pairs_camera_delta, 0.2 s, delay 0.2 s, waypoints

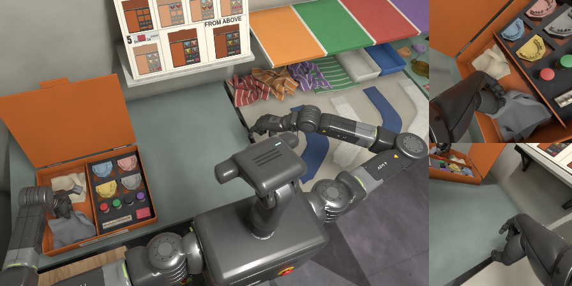R 166 -13 1145, -23 55 80, -85 -51 11, 28, tips 15 17 124, 15 76 126, 6 43 74, -10 40 66, -22 40 59. L -501 246 1043, 7 79 60, 34 55 -76, 1, tips 14 -40 123, 21 -56 125, 5 -56 125, -13 -51 122, -28 -52 109. Base. Camera 1901, 7 -51 -86

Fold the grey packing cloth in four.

R: position x=+0 y=+0 z=+0 rotation rx=-0.2 ry=+0.4 rz=+0.3 grip=-1 thumb thumb_x=+0 thumb_y=+0 thumb_z=+0 index index_x=+0 index_y=+0 index_z=+0 middle middle_x=+0 middle_y=+0 middle_z=+0 ring ring_x=+0 ring_y=+1 ring_z=-1 little little_x=+1 little_y=+0 little_z=+0 | L: position x=-6 y=-4 z=+16 rotation rx=-1.1 ry=+0.3 rz=-0.2 grip=-1 thumb thumb_x=+3 thumb_y=-15 thumb_z=-6 index index_x=-1 index_y=+9 index_z=-3 middle middle_x=+0 middle_y=+5 middle_z=-2 ring ring_x=+0 ring_y=-1 ring_z=+0 little little_x=+0 little_y=+0 little_z=+0 | base forward=-1 left=+0 turn_left=+0.0
